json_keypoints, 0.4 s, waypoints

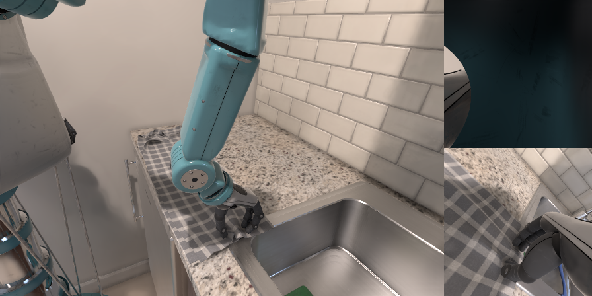R 139 -548 930, -1 0 -100, 70 -71 0, 39, tips 15 20 124, 21 74 125, 4 74 125. L 251 45 963, 14 -11 -98, -76 63 -18, 10, tips 15 -34 124, 21 -59 125, 4 -60 125. Camera -243 -619 1324, 85 25 -46, 30 -95 5
{"right": {"points": [140.5, -547.6, 1049.5, 118.7, -526.8, 929.7, 160.2, -568.9, 929.4], "thumb": [15.5, 19.6, 124.4], "index": [20.9, 73.5, 125.0], "middle": [3.9, 74.0, 125.1]}, "left": {"points": [234.8, 58.8, 1081.0, 239.8, 54.9, 960.2, 262.3, 36.1, 965.4], "thumb": [15.1, -34.4, 124.2], "index": [20.8, -58.9, 125.4], "middle": [4.2, -59.5, 124.9]}}

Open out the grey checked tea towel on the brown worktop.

{"right": {"points": [144.8, -551.2, 1047.9, 123.1, -530.5, 928.1, 164.5, -572.5, 927.8], "thumb": [15.4, 19.6, 124.3], "index": [21.8, 74.3, 126.0], "middle": [3.9, 74.5, 125.2]}, "left": {"points": [234.9, 58.9, 1080.9, 239.8, 55.0, 960.2, 262.4, 36.1, 965.4], "thumb": [15.2, -34.5, 124.2], "index": [21.0, -58.7, 125.2], "middle": [4.3, -59.7, 125.0]}}
